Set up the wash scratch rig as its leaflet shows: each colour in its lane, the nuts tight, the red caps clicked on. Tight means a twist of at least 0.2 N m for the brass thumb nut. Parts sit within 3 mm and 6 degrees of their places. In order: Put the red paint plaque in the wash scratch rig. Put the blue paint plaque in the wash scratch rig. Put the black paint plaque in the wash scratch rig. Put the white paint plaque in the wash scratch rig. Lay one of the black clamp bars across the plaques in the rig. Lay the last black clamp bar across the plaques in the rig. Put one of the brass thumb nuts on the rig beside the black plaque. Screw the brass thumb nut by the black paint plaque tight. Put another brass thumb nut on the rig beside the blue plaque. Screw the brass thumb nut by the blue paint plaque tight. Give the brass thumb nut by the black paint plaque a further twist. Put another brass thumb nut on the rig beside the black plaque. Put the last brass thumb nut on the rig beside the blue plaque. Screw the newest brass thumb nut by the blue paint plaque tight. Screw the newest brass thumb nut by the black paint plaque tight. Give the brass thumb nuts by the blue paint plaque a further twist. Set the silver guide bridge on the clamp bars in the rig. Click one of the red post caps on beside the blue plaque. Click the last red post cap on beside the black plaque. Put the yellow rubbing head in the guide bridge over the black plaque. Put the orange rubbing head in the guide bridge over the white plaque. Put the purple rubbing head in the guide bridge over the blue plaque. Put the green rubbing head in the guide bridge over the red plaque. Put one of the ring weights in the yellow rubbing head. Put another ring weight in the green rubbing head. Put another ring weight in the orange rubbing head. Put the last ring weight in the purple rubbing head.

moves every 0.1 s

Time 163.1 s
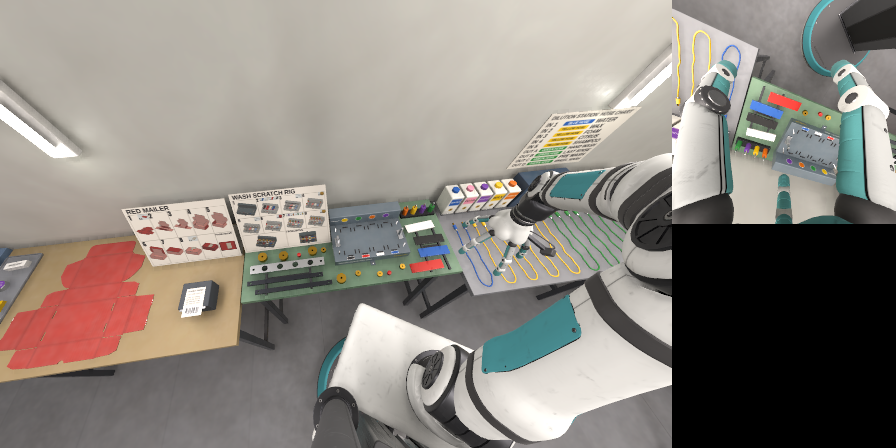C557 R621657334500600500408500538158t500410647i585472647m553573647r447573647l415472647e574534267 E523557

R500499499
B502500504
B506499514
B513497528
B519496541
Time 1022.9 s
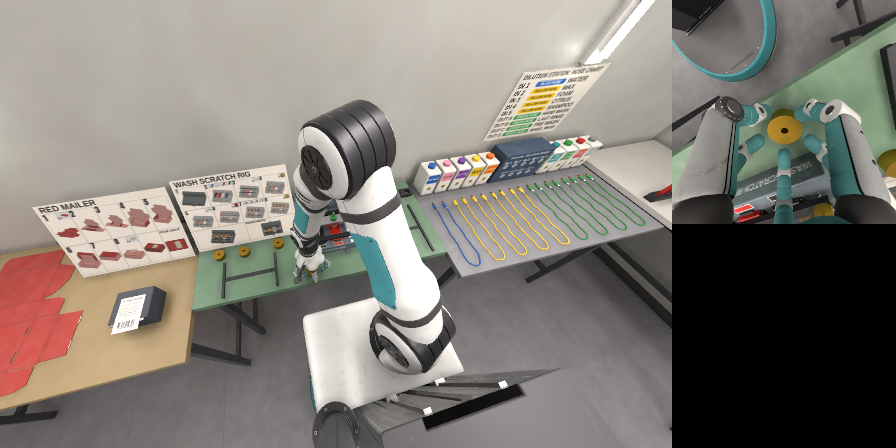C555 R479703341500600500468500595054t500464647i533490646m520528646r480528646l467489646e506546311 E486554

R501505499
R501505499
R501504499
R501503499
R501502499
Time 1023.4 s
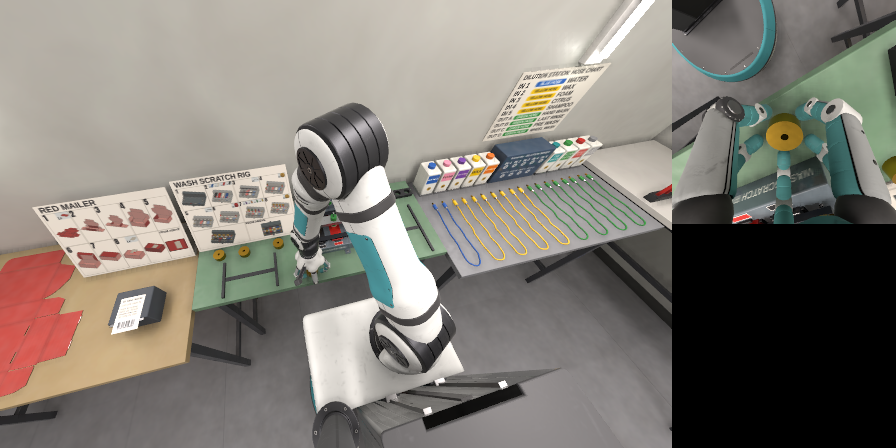C555 R479706340500600500468500595055t500464647i534489646m521529647r479528647l466489647e504548313 E486554

hold
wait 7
Rt500503500i498501500m498498500r502498500l503501500
Rt500505500i496501500m497496500r503496500l505501500
Rt500505500
Rt500505500i496501500m497496500r503496500l505501500
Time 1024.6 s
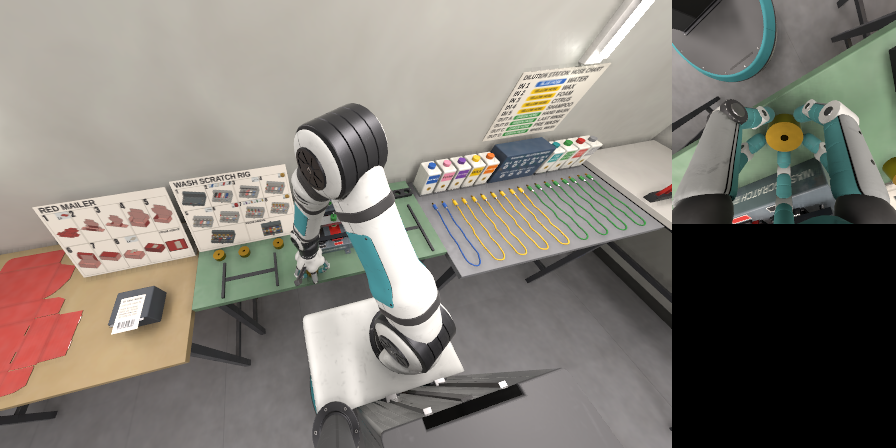C555 R478706340500600500468500595047t500469647i530490646m519525647r482525647l470490647e504548313 E486554

Rt500505500i496501500m497496500r503496500l505502500
Rt500505500i496501500m497496500r503496500
Rt500505500i496501500m497496500r503496500l505502500
Rt500499500i495502500m500500499r500500499l505502500
Rt500507497i491503496m493491495r506492496l509503496
Rt500516492i480507489m486481488r514482488l520506489
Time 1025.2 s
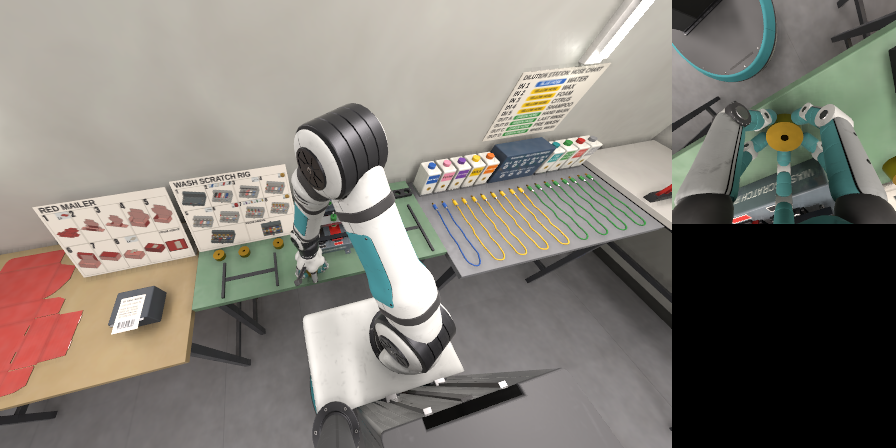C555 R479706340500600500468500595040t500472647i526492647m517523647r484522647l475492647e504548313 E486554

Rt500524487i470510481m480473480r520473481l530509480
Ri470509481m480473480r520474480l530510480
hold
Rr519475481
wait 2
R501491499
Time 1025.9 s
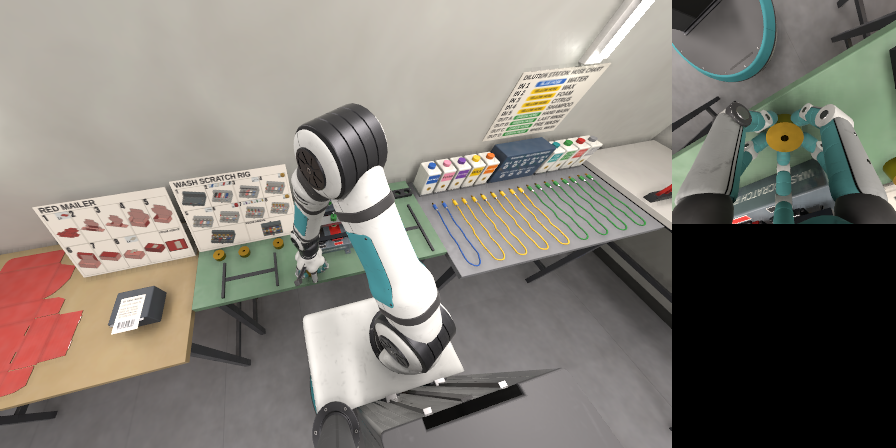C555 R479706340500600500468500595037t500474646i526492646m516522646r484521646l476492646e504548313 E486554

R501482500
R503473501
R504466502
R502460504
R500458507i470508481r520476481
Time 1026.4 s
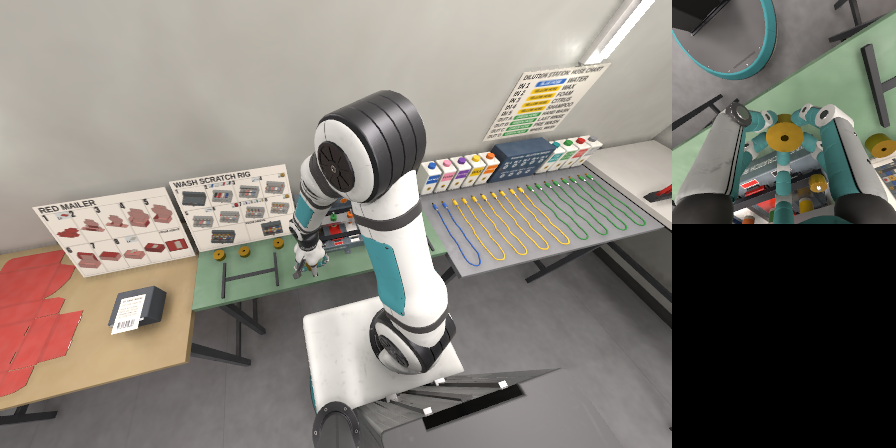C555 R479691342500600500468500595037t500474646i526492646m516522646r484521646l476492646e513540304 E486554

R501457508
R502457510
R503460515500499500500
R503465522500497500500
R503470531500495500500
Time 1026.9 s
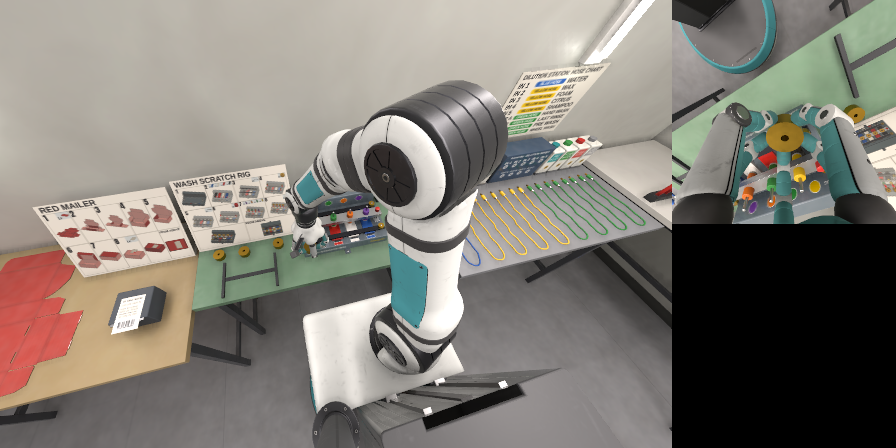C555 R479670349499600500466499594037t500474646i526492646m516522646r484521646l476492646e524534294 E486554

R505475536500494500500
R507480539500493500500
R508484540500493500500
R508486541500495500500
R507488541501496500500
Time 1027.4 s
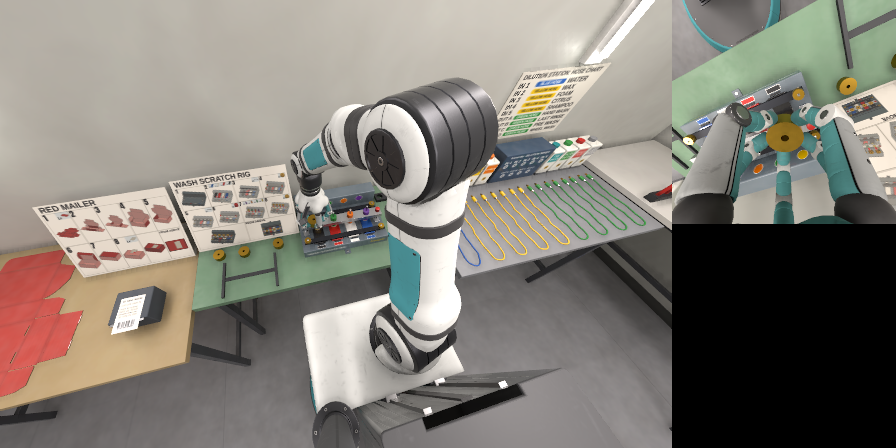C555 R482660371499600499455500590037t500474646i526492646m516522646r484521646l476492646e524536300 E486554

R504494535
R503499526
R502500518r521477482l528510482
R501499511
R500498505500500500500
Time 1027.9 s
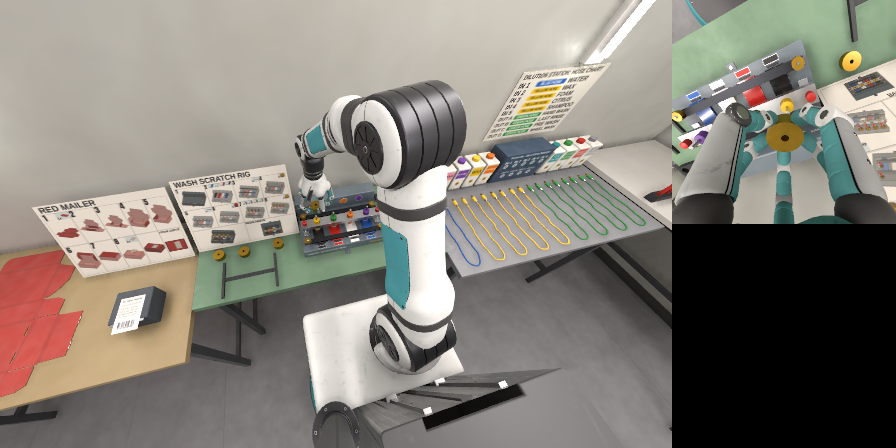C555 R483659384499600500454500589037t500474646i526492646m517521646r485521646l476492646e522539308 E486554

hold
R501499499i469508480r521476481
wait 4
Rm479475480
hold
hold
R500501500
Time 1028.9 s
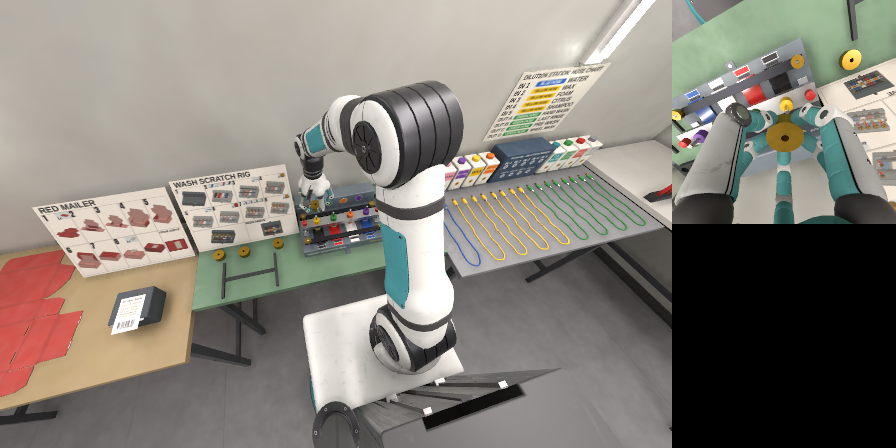C555 R483659385499600500454500589037t500474646i526492646m516522646r485521646l476492646e522540309 E486554

R499505501500500499500
R499510501
R499513500
R499515499
R499514499
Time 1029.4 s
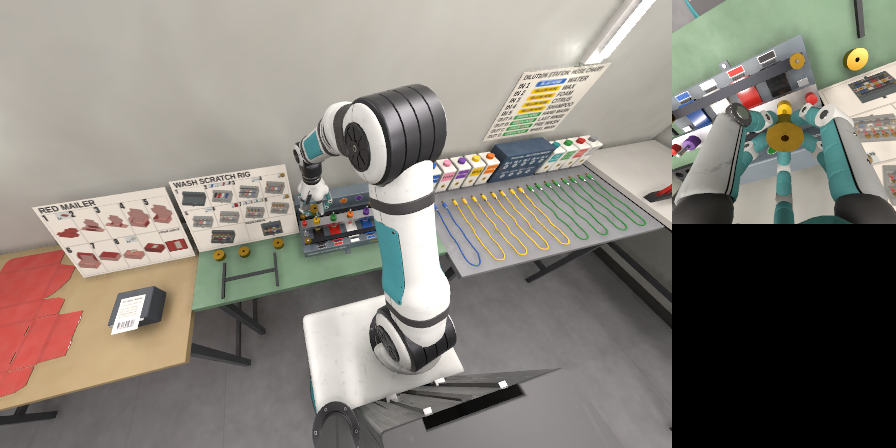C555 R482666385500600500454501589037t500474646i526492646m516522646r485521646l476492646e520542312 E486554

R501511499
R502507499
R501503499
R500501499
hold
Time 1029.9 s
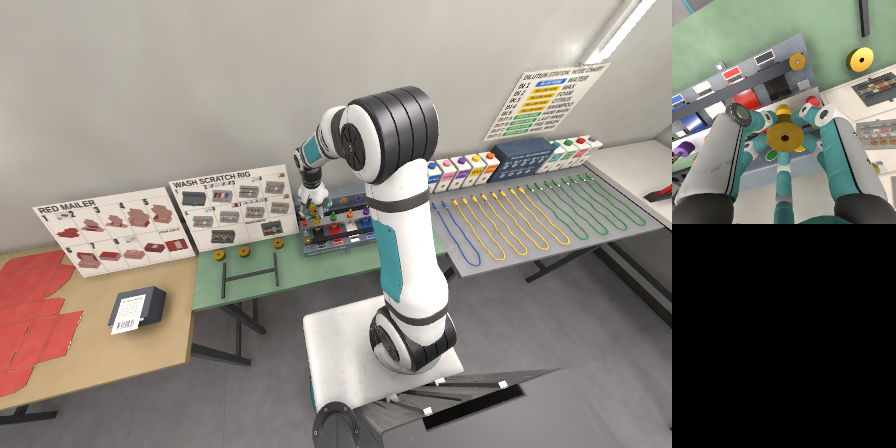C555 R481670385500600500454501589037t500474646i526492646m516522646r485521646l476492646e518543314 E486554

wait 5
Rm479475481r521477482
hold
R502499499
hold
R501500499
R501500499
R501500499
R502500498
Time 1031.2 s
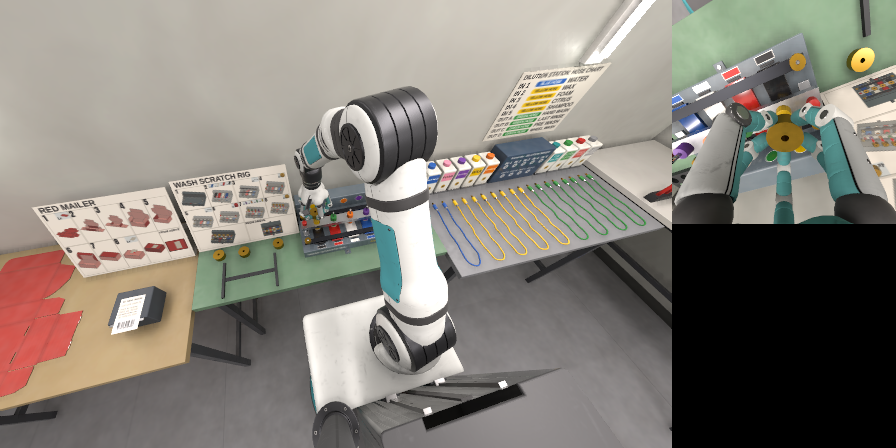C555 R482671385500600500454501589037t500474646i526492646m516522646r485521646l476492646e518544315 E486554

hold
hold
hold
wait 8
R502500499t501522488i468508479m478476480r522478481
R502501500
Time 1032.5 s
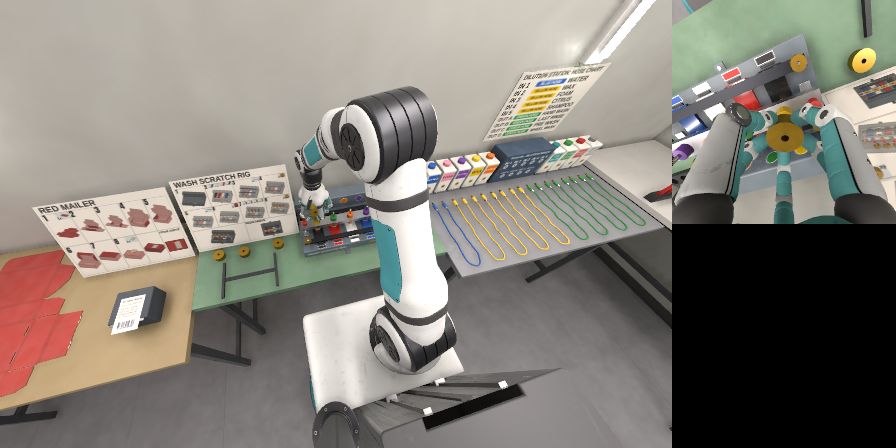C555 R482671385500600500454501589037t500474646i526492646m516522646r485521646l476492646e518544315 E486554

R501501500
R501500500
R502501499
R502501500
R501502500
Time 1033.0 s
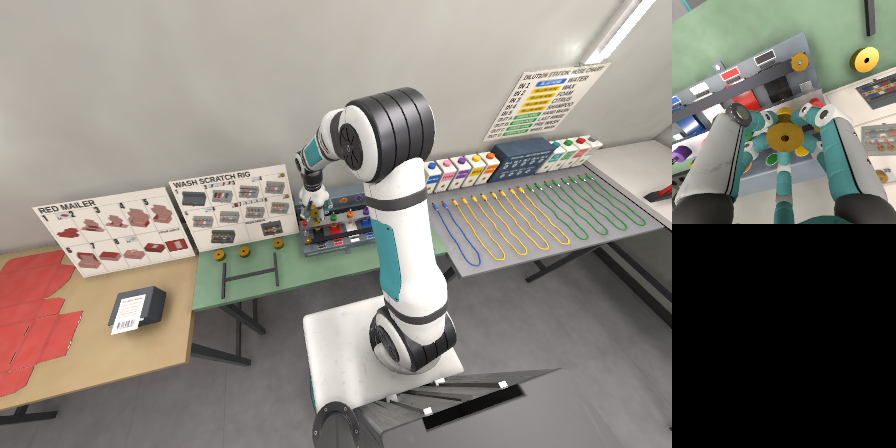C555 R482673385500600500454501589037t500474646i526492646m516522646r485521646l476492646e518544316 E486554

R501502500
R501503499
R501503499
R501503499
R501503499
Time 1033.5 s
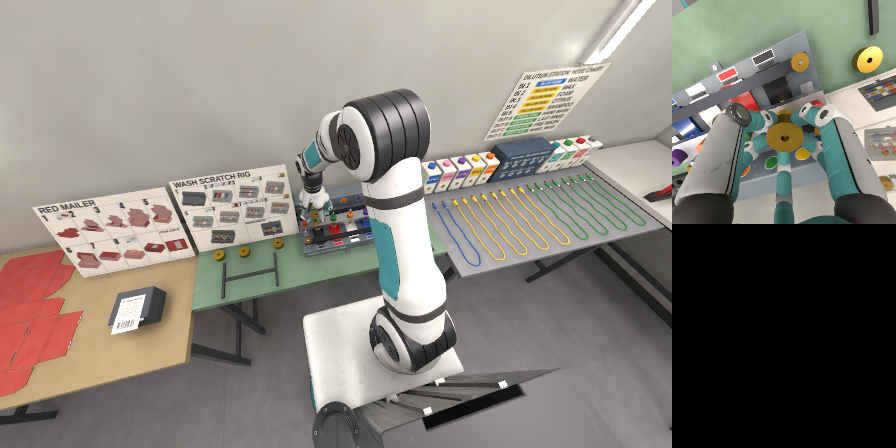C555 R482675385500600500454501589037t500474646i526492646m516522646r485521646l476492646e517545317 E486554

R501504499
R501503499
R501502499
R501501500
hold
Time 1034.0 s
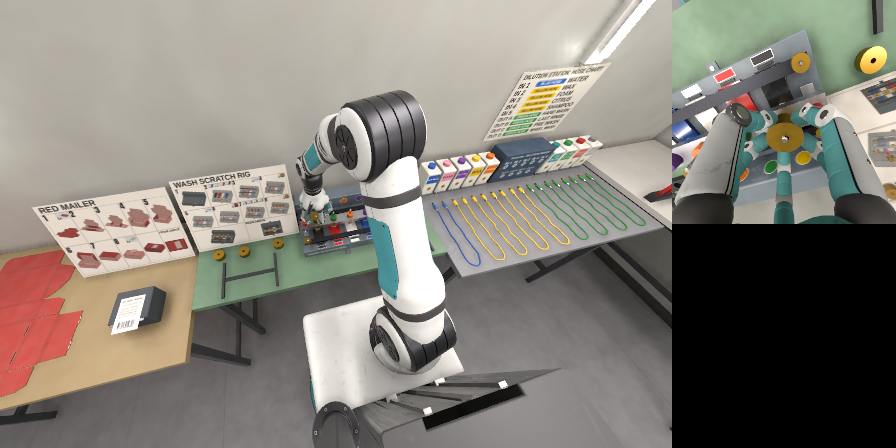C555 R482678385500600500454501589037t500474646i526492646m516522646r485521646l476492646e517546318 E486554

R501499499
R501500498
hold
R502500499
hold
hold
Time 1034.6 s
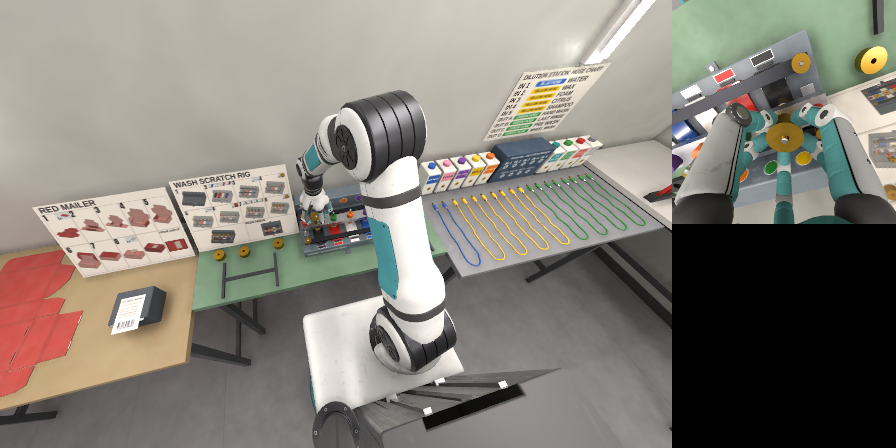C555 R482678385500600500454500589037t500474646i525492646m516522646r485521646l476492646e517546318 E486554

R501498499
hold
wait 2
R501499500
hold
hold
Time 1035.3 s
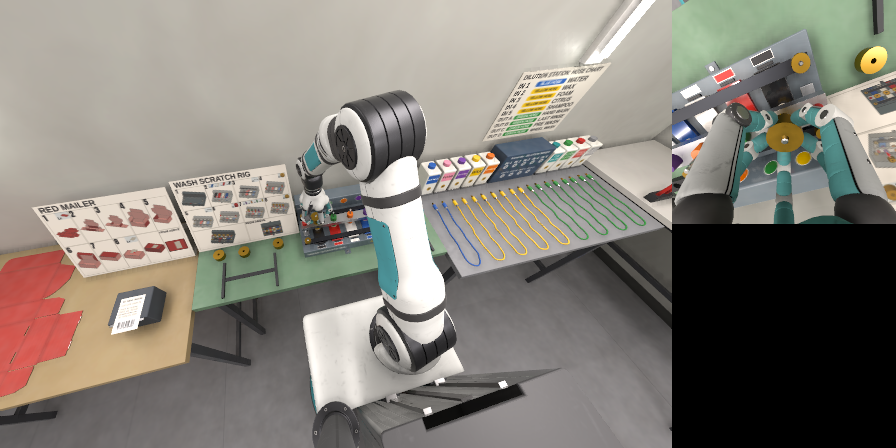C555 R482678385500600500454500589038t500473646i526492646m517522647r484522646l476492646e516546318 E486554

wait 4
Rt501513494i479505489m486484490r514486491l518506490
Rt500502499i496501499m497497499r503497499l503501499
Rt500499500i501500500m500501500r500501500l499500500
hold
Rt500500499m500500499r500500499
Rt500499499i500500499m500500499r500500499l500500499
Rt500496500i503499500m502503500r498503500l497499500
Rt500494500i505498500m502504500r497505500l494498500
Rm502504500l493498500
Rt500498500i502499500m501502500l496499500
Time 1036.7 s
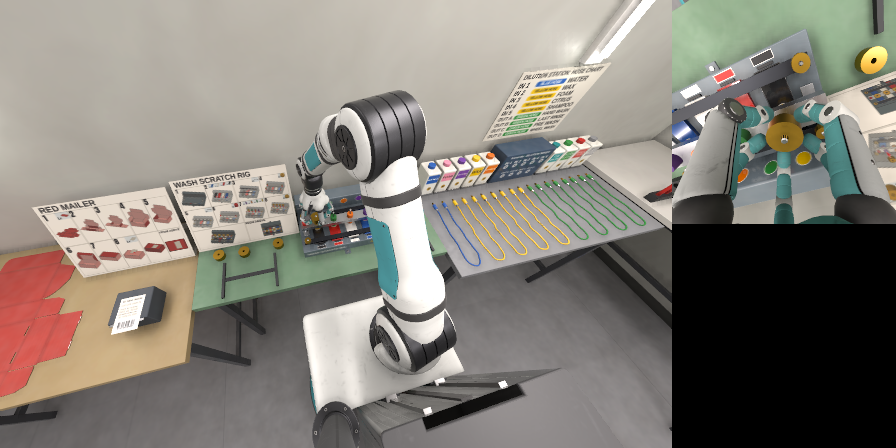C555 R482678385500600500454501589050t500466646i532490646m520527646r481526646l470490646e516546318 E486554

Rr499501500
hold
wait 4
R501491499
R500482498
R492476495
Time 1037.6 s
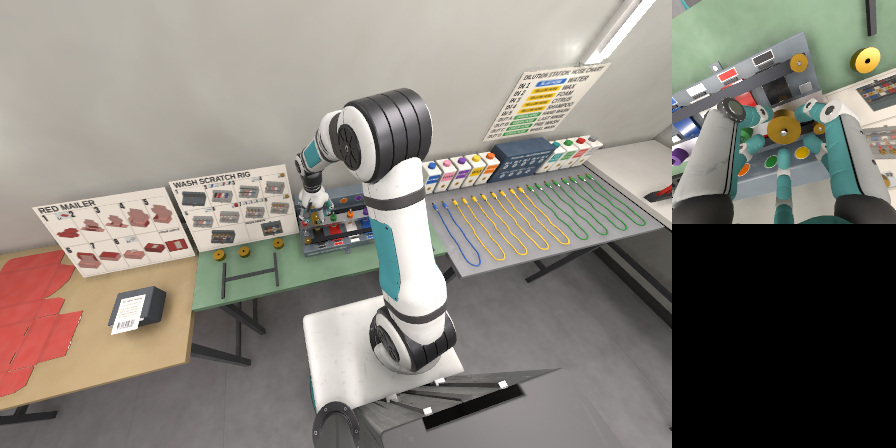C555 R481673384500600500454500589052t500466646i532490646m520527646r480527646l468490646e517545316 E486554

R482476492500501500500
R470484490501504501500
R460495487503507501500
R456501485503508501500
R457502484503508502500
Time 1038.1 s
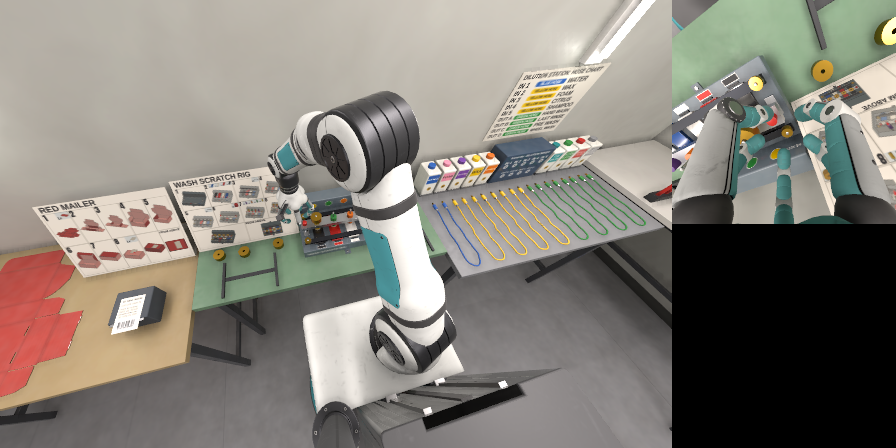C555 R462668378500600503463497593052t500466646i532490646m520527646r480527646l468490646e512544311 E486554

R459504484503508502500
R461508485503508502500
R467522488502505502500
R475536491
R482543495
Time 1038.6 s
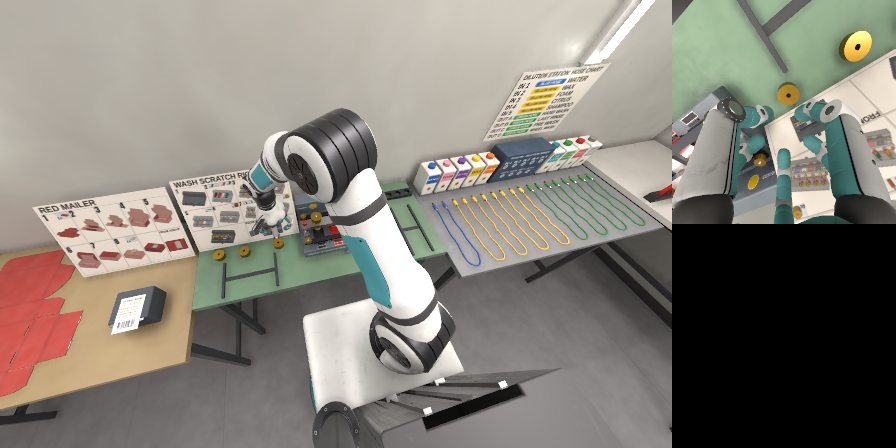C555 R443681372498600507472493596052t500466646i532490646m520527646r480527646l468490646e501550313 E486554

R486543498
R492537499
R497529500
R500520500
R501513499
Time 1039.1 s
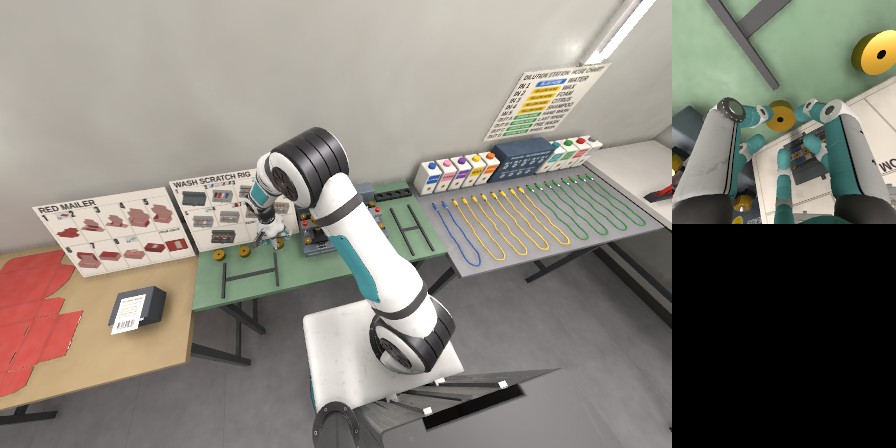C555 R440698372498600507472493596052t500466646i532490646m520527646r480527646l468490646e492560319 E486554

R502506499
hold
hold
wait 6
R501500499
R502502499
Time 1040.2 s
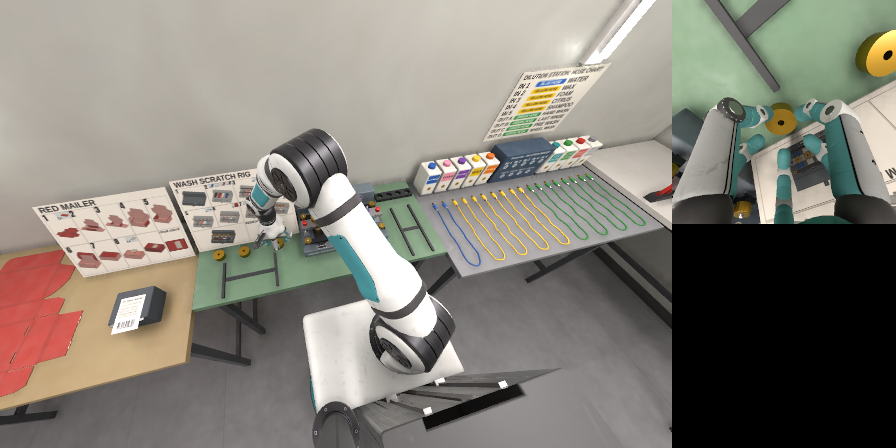C555 R440699372498600507472492596052t500466646i532490646m520527646r480527646l468490646e492561320 E486554

R503503499
R503503498
R502504498
R502505499
R502505500
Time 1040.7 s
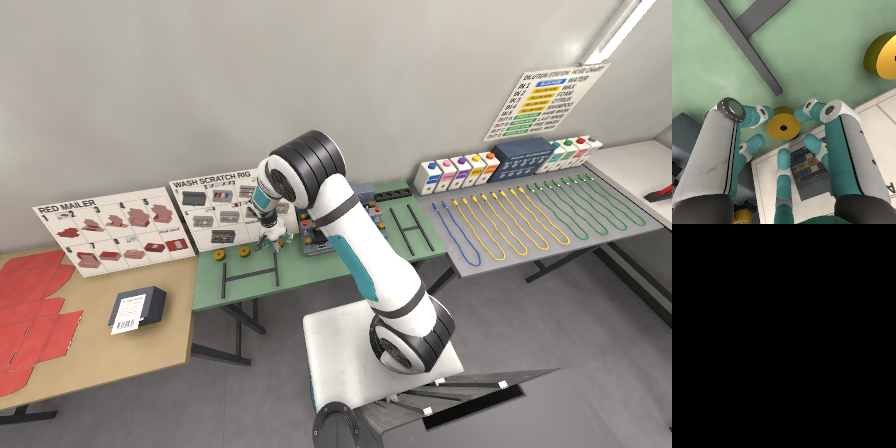C555 R441701371498600507472492596052t500466646i532490646m520527646r480527646l468490646e491562320 E486554

R501504500
R501504499
R500504499
R500505499
R500505498
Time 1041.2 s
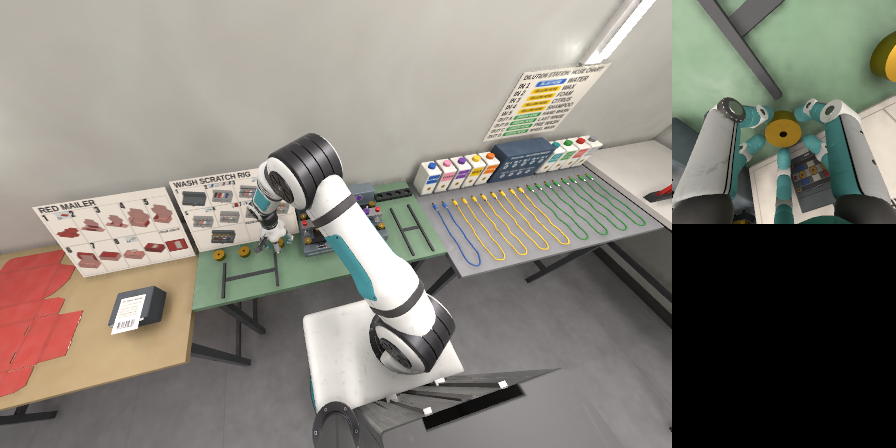C555 R440705371498600507472492596052t500466646i532490646m520527646r480527646l468490646e490564321 E486554

R501503498
R502501498
R502500499
hold
hold
R501499499
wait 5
Rt500502500i497501500m498498500r502498500l502500500
Rt500504500i496501500m497496500r502497500l504501500
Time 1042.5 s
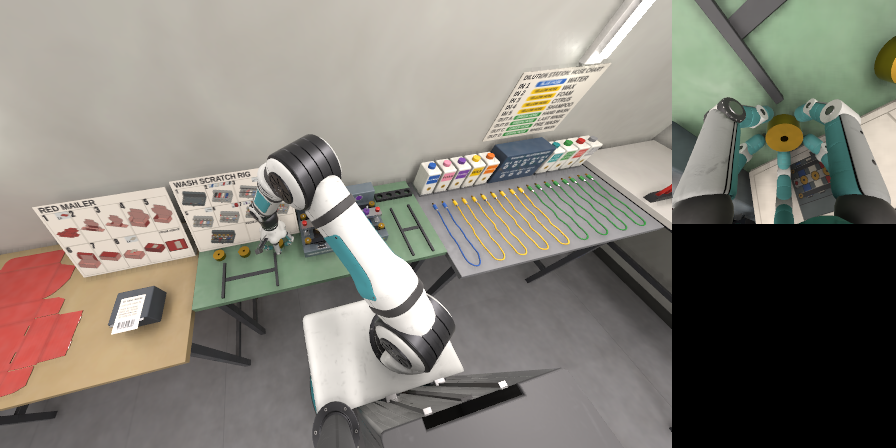C555 R440706371498600507472492596051t500467646i532490646m520527646r480527646l468490646e489565321 E486554

Rr502497500
Rt500503500i496501500m497496500r502497500l504501500
Rt500503500i496501500m497496500r502497500l504501500
Rt500503500i496501500m497496500r502497500
Rt500501500i496501500m501500500r503496500l504501500
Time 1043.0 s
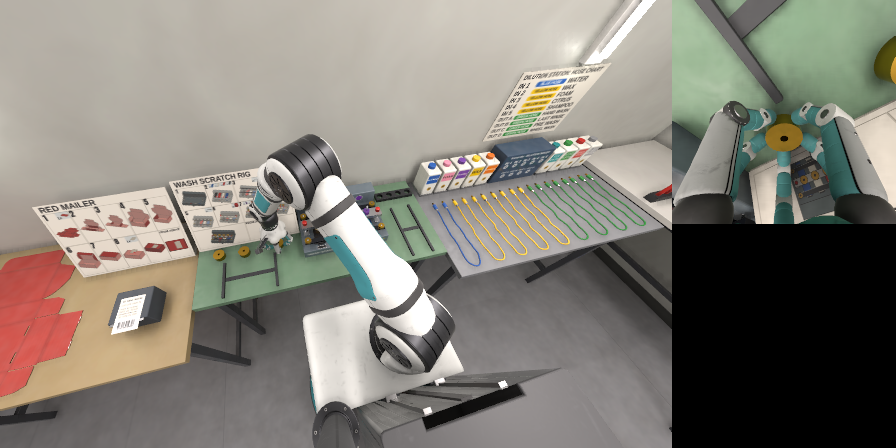C555 R440706371498600507472492596041t500471646i526491647m517523647r483523647l473491647e489565321 E486554

Rt500503499i494502498m496494497r504495498l506502498
Rt500512494i482506491m488484490r511485491l518506491
Rt500520489i472509482m481475482r517476483l527509483
Rt500522488i470510480m481474480r519475481l529510481
hold
Rt500520489
Rm481475481r519477482
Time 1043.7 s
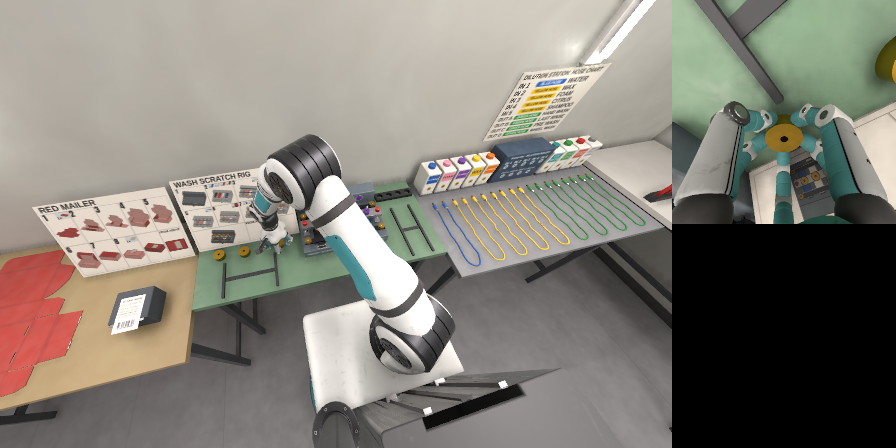C555 R441706371498600507472492596037t500473645i525492646m515521646r484521646l475492645e489565321 E486554

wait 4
R501497499
Ri471508481
hold
hold
R501490500
R500481501
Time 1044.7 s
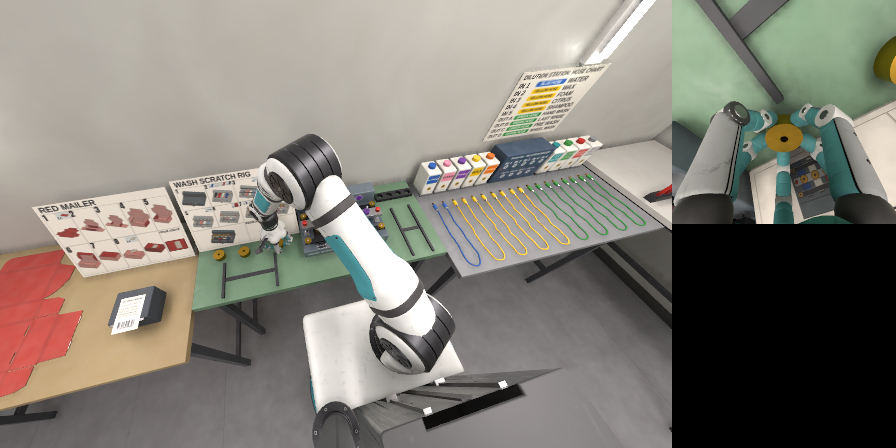C555 R441705371498600507472493596037t500473645i525492646m515521646r484521646l475492645e490564321 E486554

R501471500
R502464499
R503457499r520478482
R505453500
R510451501
